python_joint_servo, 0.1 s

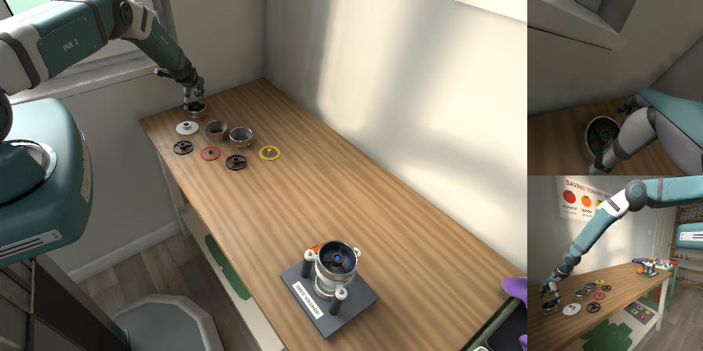R joints -54 84 54 4 16, 469 601 61, -12 13 -98, 76 65 0, 68, tips 15 -11 123, 15 101 125, 6 44 75. Torso joints 823. Camera 259 -436 718, 30 62 -72, 90 -43 0
arm.servo_j([-0.941, 1.471, 0.942, 0.067, 0.286])
arm.gripper.move(0.068)
arm.move_thumb(0.015, -0.011, 0.123)
arm.move_index(0.015, 0.101, 0.125)
arm.move_middle(0.006, 0.044, 0.075)
torso.move(0.823)

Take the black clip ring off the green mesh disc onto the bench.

arm.servo_j([-0.940, 1.468, 0.953, 0.052, 0.295])
arm.gripper.move(0.050)
arm.move_thumb(0.015, 0.004, 0.124)
arm.move_index(0.015, 0.091, 0.125)
